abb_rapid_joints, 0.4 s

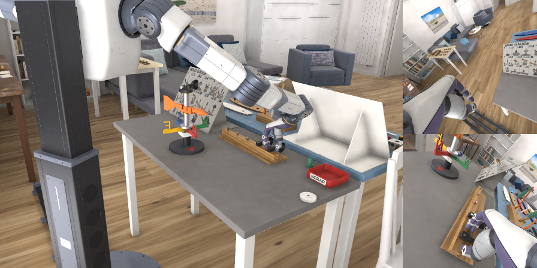R joints 27 49 -29 48 100 -68 -91, 500 -477 59, -3 2 -100, 50 86 1, 36, tips 15 21 125, 24 72 126, 6 72 125, -10 40 66, -22 39 60. L joints 49 102 -26 128 85 -75 57, 419 402 513, 5 -13 -99, -94 -35 0, 0, tips 15 -38 125, 16 -56 126, 6 -44 74, -10 -40 66, -22 -39 59. Torso joints 811. Base. Camera -754 -812 598, 82 44 -36, 47 -88 0
T_ROB_R: MoveAbsJ [26.6,49.2,-29.1,47.6,99.8,-67.9,-91.4], vmax, fine, tool0;
T_ROB_R: g_MoveTo 35.6;
T_ROB_R: Set_thumb [14.7,21.5,124.5];
T_ROB_R: Set_index [24.2,71.7,125.5];
T_ROB_R: Set_middle [6.2,72.5,125.3];
T_ROB_R: Set_ring [-9.6,40.3,65.7];
T_ROB_R: Set_little [-21.6,39.2,59.7];
T_ROB_L: MoveAbsJ [48.5,101.9,-25.9,128.2,85.3,-74.8,56.8], vmax, fine, tool0;
T_ROB_L: g_MoveTo 0.0;
T_ROB_L: Set_thumb [15.1,-38.3,124.6];
T_ROB_L: Set_index [16.0,-55.7,125.8];
T_ROB_L: Set_middle [6.3,-43.5,74.4];
T_ROB_L: Set_ring [-9.6,-40.4,66.2];
T_ROB_L: Set_little [-21.6,-39.4,59.0];
Set_torso [810.8];
Set_base [0.0,0.0,0.0];

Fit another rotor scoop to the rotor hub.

T_ROB_R: MoveAbsJ [26.6,49.2,-29.1,47.6,99.7,-67.8,-91.3], vmax, fine, tool0;
T_ROB_R: g_MoveTo 23.7;
T_ROB_R: Set_thumb [14.7,27.5,124.5];
T_ROB_R: Set_index [24.2,65.7,125.5];
T_ROB_R: Set_middle [6.2,67.5,125.3];
T_ROB_R: Set_little [-21.5,39.2,59.8];
T_ROB_L: g_MoveTo 0.4;
T_ROB_L: Set_thumb [14.5,-38.6,124.4];
T_ROB_L: Set_index [15.8,-55.8,125.8];
T_ROB_L: Set_middle [6.3,-43.6,74.6];
T_ROB_L: Set_ring [-9.7,-40.8,65.5];
T_ROB_L: Set_little [-21.3,-39.3,59.3];
